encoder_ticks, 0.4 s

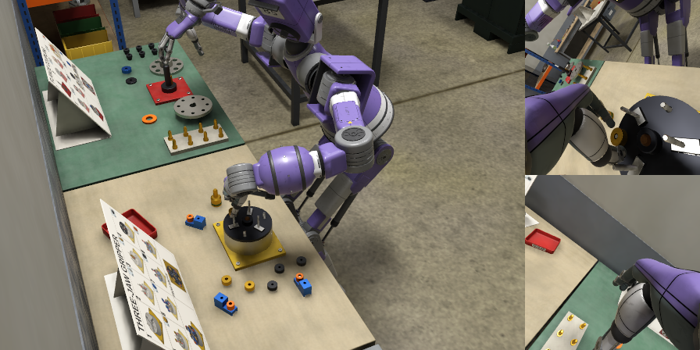R joints 132 48 -52 125 -94 115 -109, 422 -156 331, 0 0 -100, 100 0 0, 96, tips 15 -12 123, 21 106 124, 4 106 125, -13 107 122. L joints 136 72 -111 91 134 -78 -110, 466 313 96, 23 -11 -97, 44 90 0, 19, tips 15 -23 124, 15 -71 125, 6 -43 74, -10 -40 66. Torso joints 360. Base. Camera 888 1447 1211, -32 -70 -64, -90 43 -2
3553,2592,1461,3473,976,3353,803,96,15,-12,123,21,106,124,4,106,125,-13,107,122,3597,2868,780,3079,3576,1162,791,19,15,-23,124,15,-71,125,6,-43,74,-10,-40,66,360,0,0,2048

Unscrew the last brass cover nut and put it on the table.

3556,2591,1462,3471,979,3356,803,96,15,-12,123,21,106,124,4,106,125,-13,107,122,3572,2760,775,2959,3589,992,550,19,15,-22,124,15,-70,125,6,-43,74,-10,-41,65,358,0,0,2048
